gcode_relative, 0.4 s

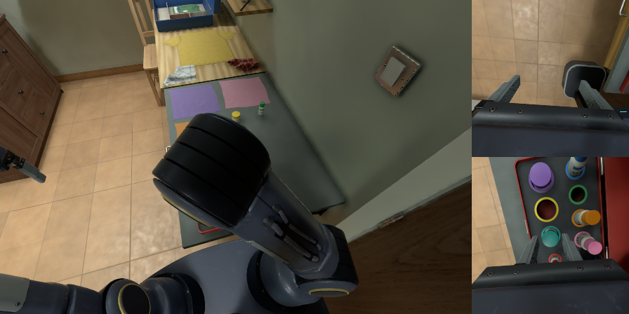R 351 7 864, 26 -1 -97, -8 -100 -1, 42. L 419 460 1073, 0 0 -100, 0 -100 0, 110. Base. Head -15 55. Camera 42 -17 1532, 55 -15 -82, -26 -97 0

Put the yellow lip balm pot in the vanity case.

T1 G91 G1 X32.5 Y-2.6 Z50.8 A-0.2 B-1.0 C0.6 S42.3
